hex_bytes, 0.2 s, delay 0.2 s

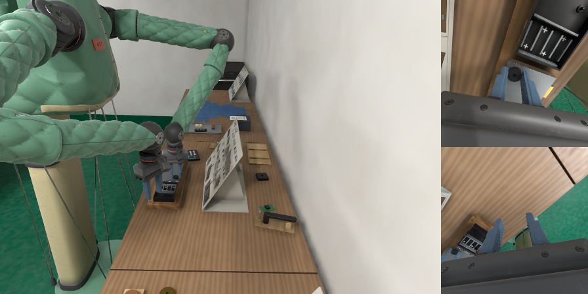R -209 562 823, 0 100 0, -54 0 -84, 40. L -181 682 1138, -1 100 0, -99 -1 -15, 23. Base. Camera 745, 1 42 91, 100 -3 0

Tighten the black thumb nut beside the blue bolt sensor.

7FB7F97FD800800800A2B7F57FF8027F580382EAEF8007FE7FD
